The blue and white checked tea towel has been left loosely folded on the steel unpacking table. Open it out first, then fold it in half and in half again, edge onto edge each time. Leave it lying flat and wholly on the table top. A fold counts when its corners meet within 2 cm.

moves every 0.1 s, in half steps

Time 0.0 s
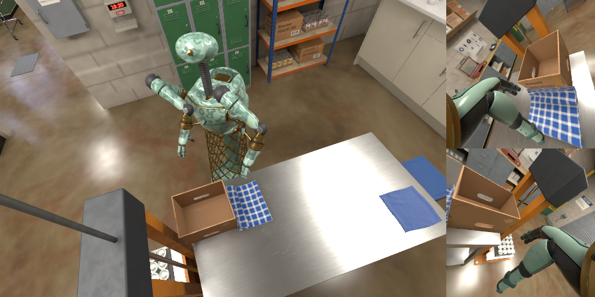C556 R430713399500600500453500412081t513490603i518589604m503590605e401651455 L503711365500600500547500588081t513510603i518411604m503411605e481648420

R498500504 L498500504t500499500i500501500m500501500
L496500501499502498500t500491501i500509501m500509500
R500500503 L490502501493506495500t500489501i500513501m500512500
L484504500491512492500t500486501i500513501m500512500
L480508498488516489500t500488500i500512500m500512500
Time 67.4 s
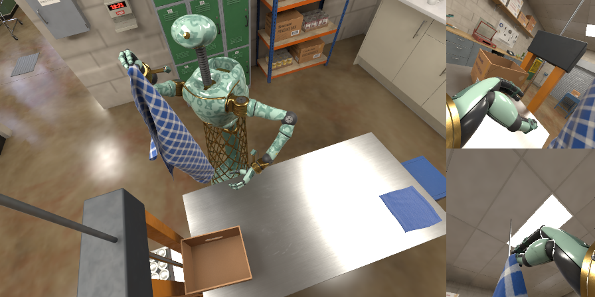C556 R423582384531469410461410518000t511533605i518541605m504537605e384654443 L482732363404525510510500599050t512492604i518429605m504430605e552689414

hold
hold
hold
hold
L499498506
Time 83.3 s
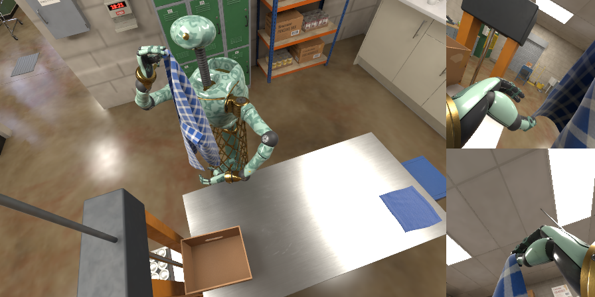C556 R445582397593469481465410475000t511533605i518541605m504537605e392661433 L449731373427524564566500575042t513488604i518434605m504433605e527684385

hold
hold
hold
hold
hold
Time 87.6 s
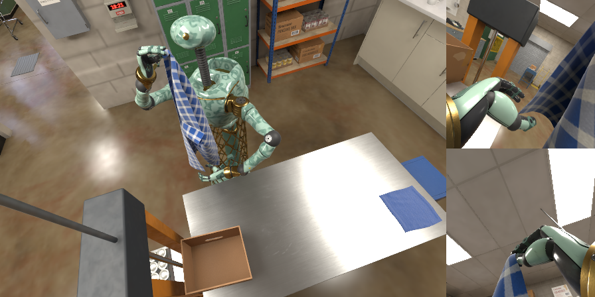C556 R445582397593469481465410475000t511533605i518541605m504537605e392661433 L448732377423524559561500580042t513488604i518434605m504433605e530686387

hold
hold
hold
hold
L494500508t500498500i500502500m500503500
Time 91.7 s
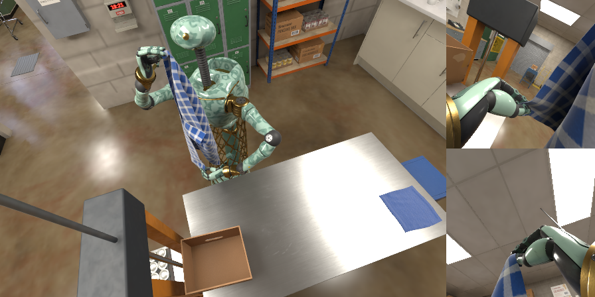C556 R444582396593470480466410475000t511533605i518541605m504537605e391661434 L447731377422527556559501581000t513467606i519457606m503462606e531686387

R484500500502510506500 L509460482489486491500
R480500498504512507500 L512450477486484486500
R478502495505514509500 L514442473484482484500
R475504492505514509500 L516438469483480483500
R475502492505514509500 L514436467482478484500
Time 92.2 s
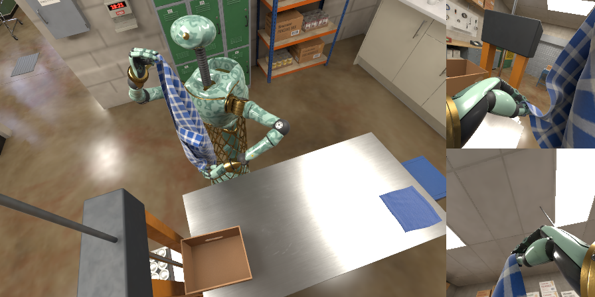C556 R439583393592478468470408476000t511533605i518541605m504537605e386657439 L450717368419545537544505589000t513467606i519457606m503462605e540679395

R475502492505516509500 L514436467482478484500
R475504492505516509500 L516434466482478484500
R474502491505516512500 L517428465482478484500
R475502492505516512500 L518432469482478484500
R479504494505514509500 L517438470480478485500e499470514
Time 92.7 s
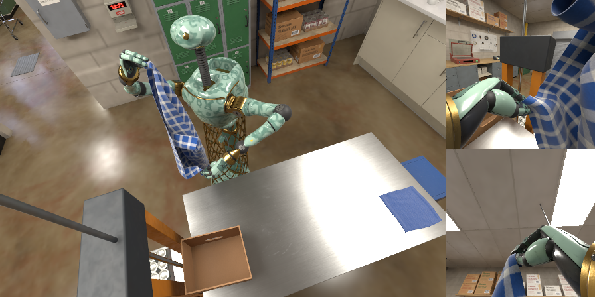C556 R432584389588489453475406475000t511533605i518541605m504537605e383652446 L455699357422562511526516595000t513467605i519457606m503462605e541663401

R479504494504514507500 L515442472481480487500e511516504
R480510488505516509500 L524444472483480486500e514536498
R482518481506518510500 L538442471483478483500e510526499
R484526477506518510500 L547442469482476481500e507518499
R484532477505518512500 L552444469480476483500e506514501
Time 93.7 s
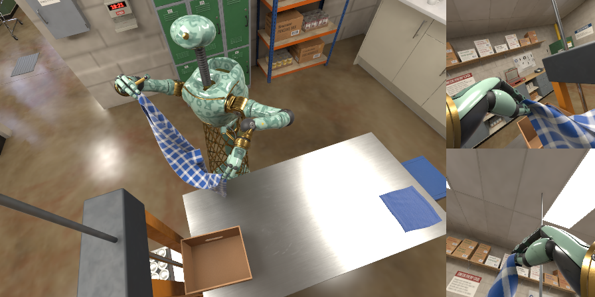C556 R422601373567512426486405472000t511533605i518541605m503537605e380650452 L483670336453577458495546589000t513466605i519457606m503462605e545672403

R487540472507518512500 L560450466479474481500e492494491
R487538472507520512500 L560450466479474481500e492494491
R487540472506520513500 L560452468479476481500e491490492
R490540472505518512500 L564456470480476483500e495492497
R494542471506518510500 L569462474482478484500e499498498
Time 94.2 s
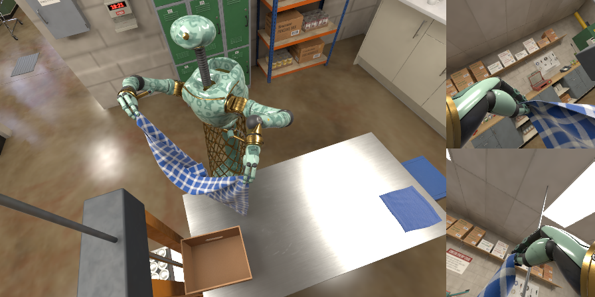C556 R418612363551523417491406468000t511534605i518541605m503538605e381648453 L501658325478574436486563577000t513466605i519457606m503462605e544671401

R503546469506518510500 L575472477483480486500e503510500
R509548467505518512500 L583482481483480486500e507520502
R513550466506518510500 L591492484486482486500
R517554465506516510500 L595500486488486489500
R520554465506514510500 L595502489488486489500
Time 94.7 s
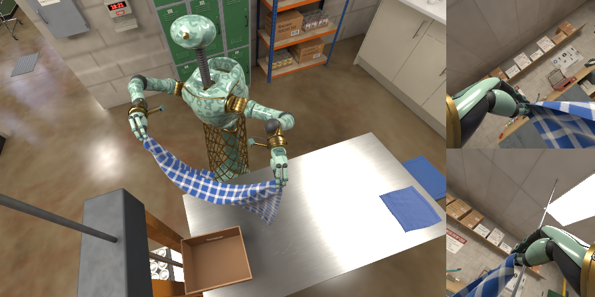C556 R421627351534532412496407464000t511534605i518541605m503538605e386646449 L527655319497566425483574565000t513466605i519457606m503462605e547678404

R517554465505516509500e530510464 L595502489488484489500
R516554466505516509500e533512462 L593502487488486489500
R517556465505516509500e540510461 L593502487488486489500
R519554463503516510500e548512460 L595502489488484489500
R519554463505516509500 L595502489488486489500
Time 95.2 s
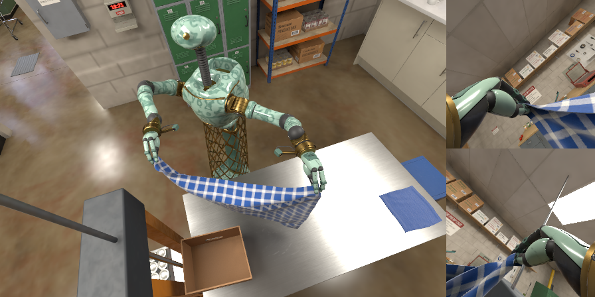C556 R426642339517539409499408461000t511534605i518541605m503538605e395648441 L554656313514557419483582555000t513466605i519457606m503462605e549683406

R517550467505514509500 L589502491489486491500
R517544473505512509500 L577502493489488491500
R512538480504512507500 L564500496491490492500
R509534482502510506500 L554500496492490494500
R506526485501508504500 L544500497493492495500
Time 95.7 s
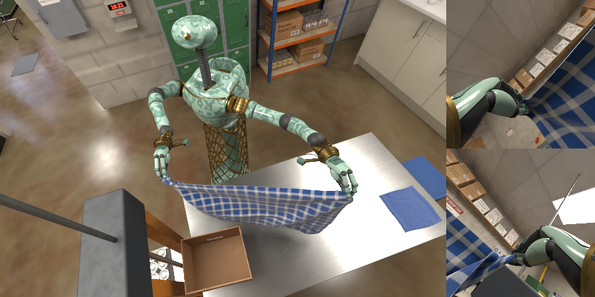C556 R430654330505543410501410457000t511534605i518542605m503538605e406652433 L575656309526549417484587546000t513466605i519457606m503462605e548681405

R505522491503506503500 L536500499496494495500
R503516497503504503500 L524498504496494495500
R501510502 L515498506
R499506506500502500500
L498500510
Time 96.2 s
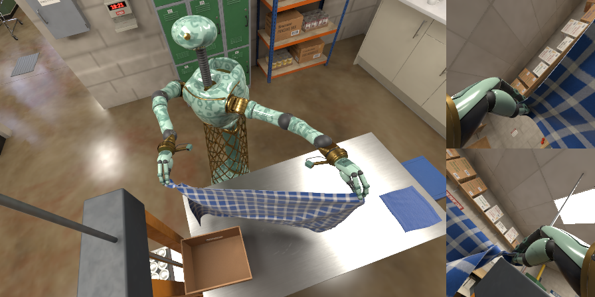C556 R431657328502544410501410456000t511534605i518542605m503538605e410655431 L581656308529547417484588544000t513466605i519457606m503462605e546678403

R496500508 L495502509500498500500
hold
hold
hold
hold
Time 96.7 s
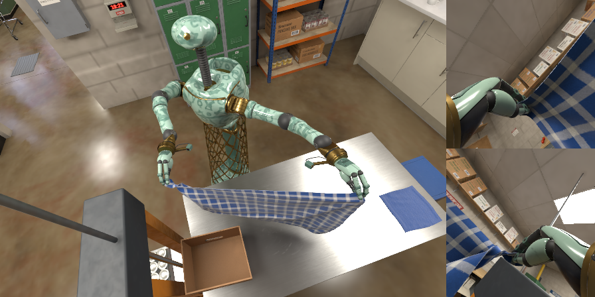C556 R431657328501544410501410456000t511534605i518542605m503538605e410655431 L581656308530547417484588544000t513466605i519457606m503462605e546678403

hold
hold
hold
hold
hold
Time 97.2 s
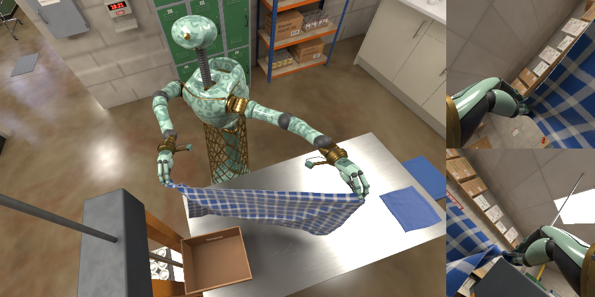C556 R432657328501544410501410456000t511534605i518542605m503538605e410655431 L581656308530547417484588544000t513466605i519457606m503462605e546678403

hold
hold
hold
hold
hold
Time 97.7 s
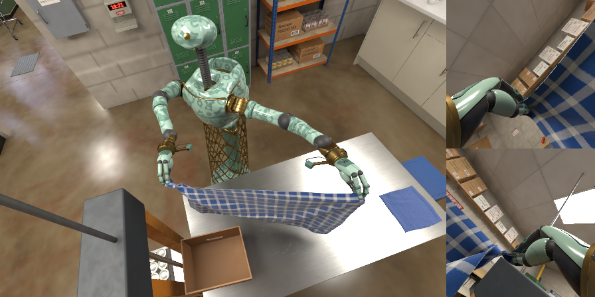C556 R431657328501544410501410456000t511534605i518542605m503538605e410655431 L581656308530547417484588544000t513466605i519457606m503462605e546678403

hold
hold
hold
hold
hold
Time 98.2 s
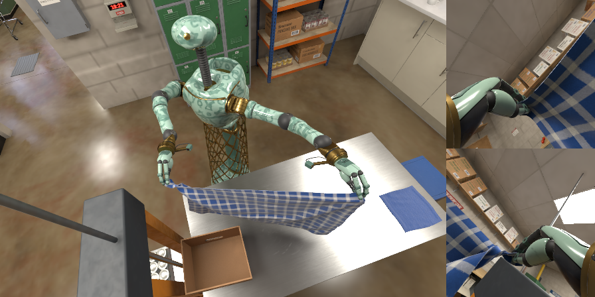C556 R431657328501544410501410456000t511534605i518542605m503538605e410655431 L581656308530547417484588544000t513466605i519457606m503462605e546678403

hold
hold
hold
hold
hold
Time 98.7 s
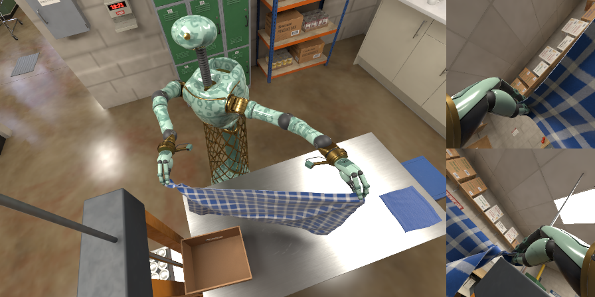C556 R431657328501544410501410456000t511534605i518542605m503538605e410655431 L581656308530547417484588544000t513466605i519457606m503462605e546678403

hold
hold
hold
hold
hold
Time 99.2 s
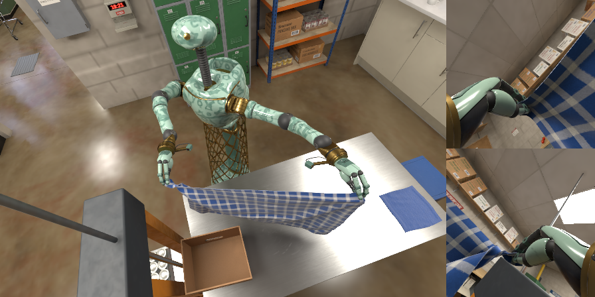C556 R431657328501544410501410456000t511534605i518542605m503538605e410655431 L581656308530547417484588544000t513466605i519457606m503462605e546678403

hold
hold
hold
hold
hold
R493512519502500496500 L481486511502500493500
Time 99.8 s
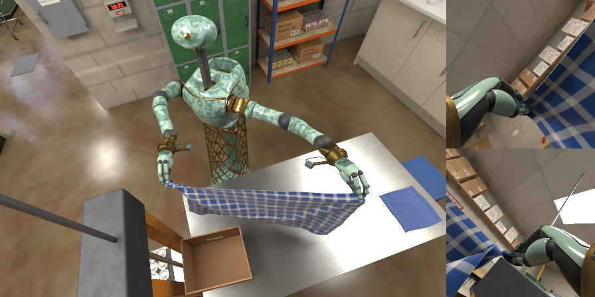C556 R431657328501544410501410456000t511534605i518542605m503538605e410655431 L581656308530547417484588544000t513466605i519457606m503462605e546678403

R487528534504500489500 L466470513504502486500
R483540548506500482500 L455454514506502482500
R481550558508498475500 L445440515509502477500
R480560566510498471500 L435432515511502473500
R482570572511498470500 L426426515514502470500
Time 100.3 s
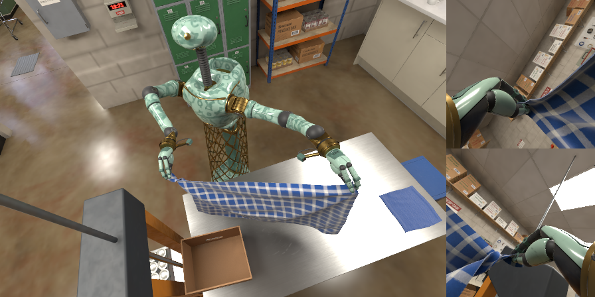C556 R428669340511548413485414451000t511534605i518542605m503538605e398652436 L569643310538546420502586551000t513466605i519457606m503462605e545673402

R485574572513498469500 L425428516514504467500
R490574569513498469500e453532506 L423432520513504469500
R496572564513498469500 L421436521513502469500
R499572561511498470500 L418438524513502469500
R502572558511498470500 L417442525513504469500
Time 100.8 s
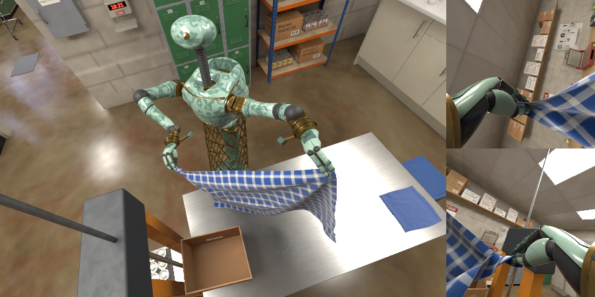C556 R426689358527551418462428442000t511534605i518542605m503538605e385659439 L548624314550544425528574561000t513466605i519457606m503462605e538659401

R502574556513498469500 L414446528513504469500
R504572551511498470500 L412450532513502471500
R508570548511498470500 L412456535513502471500
R513568541511498470500 L410464539513504471500e455464499
R515568537510498471500 L410468542513504471500
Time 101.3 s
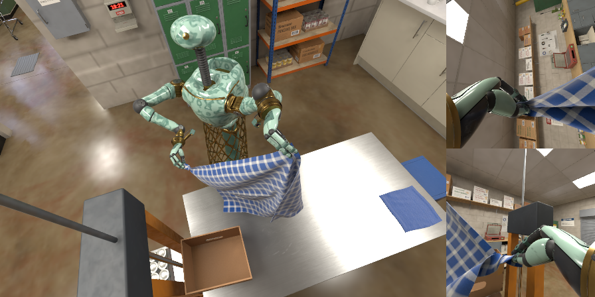C556 R429708371543548424444448435000t511534605i518542605m503538605e379673438 L524610322560537429548555569000t513466605i519457606m503462605e527646402

R515568534510498471500 L410472542513502471500
R516566531511496473500 L409476544511502473500
R515562527511496473500 L409480550511504473500
R516560523511498473500 L410484554511504473500
R515558518509498474500 L411490556511502473500
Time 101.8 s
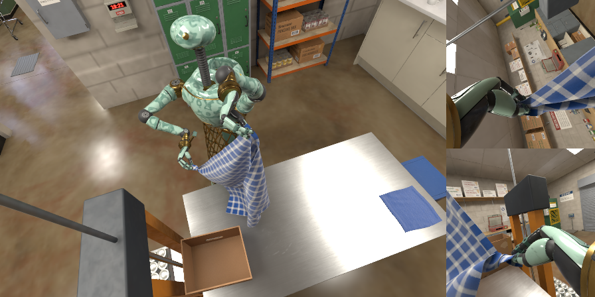C556 R434726378557542429435471430000t511534605i518542605m503538605e379689437 L499604334567527431562531572000t513466605i519457606m503462605e513636407

R517554514509498474500 L414496556511502473500e441482510
R516550510509498477500 L423498554511502475500e442486509
R514544507509498480500 L432500549509502480500
R512536508506500482500 L441502544509502482500
R511530509506500485500 L450500539508502485500
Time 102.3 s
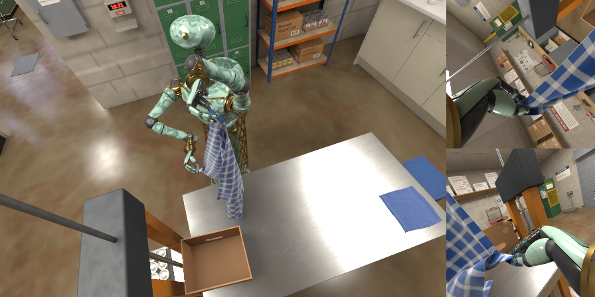C556 R438739380566533433431491428000t511534605i518542605m503538605e382700438 L479603348571518432568510573000t513466605i519457606m503462605e499631412

R509526508505498488500 L457500533505502488500
R507520505504498489500 L465500527504500489500
R505516503502500493500 L477500519504500492500
R503510503502500496500 L486502514
L495502509
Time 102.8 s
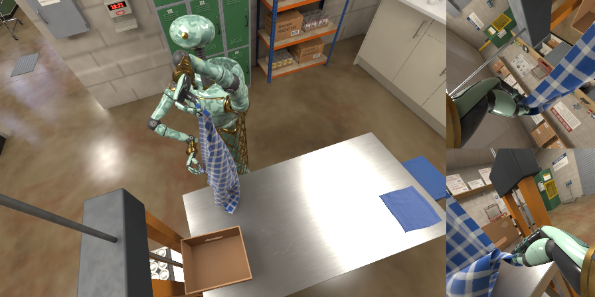C556 R440744381570529434432500427000t511534605i518542605m503538605e383705438 L470603354572515432569501573000t513466605i519457606m503462605e491631415

L501500504
R503500503 L503500503502500499500
hold
hold
hold
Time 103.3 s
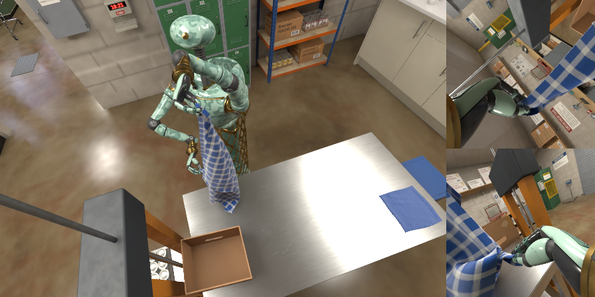C556 R440744381570529435432500427000t511534605i518542605m503538605e383705438 L470603354572515432569500573000t513466605i519457606m503462605e490631416

hold
R500500500
L504500505
hold
hold
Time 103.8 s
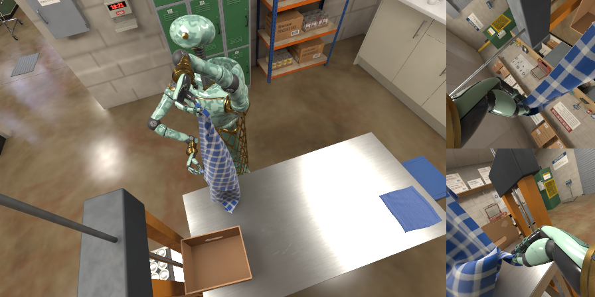C556 R440745381570529435432500427000t511534605i518542605m503538605e383705438 L470603354572515432569500573000t513466605i519457606m503462605e491631416

hold
hold
hold
hold
hold
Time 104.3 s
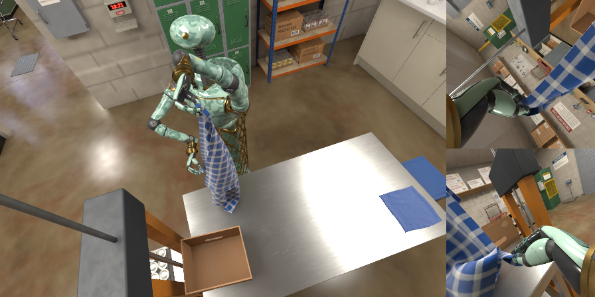C556 R440745381570529435432500427000t511534605i518542605m503538605e383705438 L470603354572515432569500573000t513466605i519457606m503462605e491631416

hold
hold
hold
hold
hold
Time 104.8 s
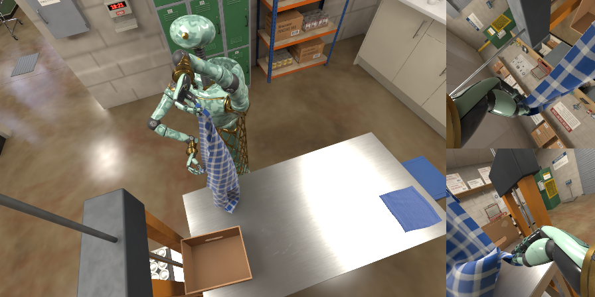C556 R440745381570529435432500427000t511534605i518542605m503538605e383705438 L470603354572515432569500573000t513466605i519457606m503462605e491631416

hold
hold
hold
hold
hold
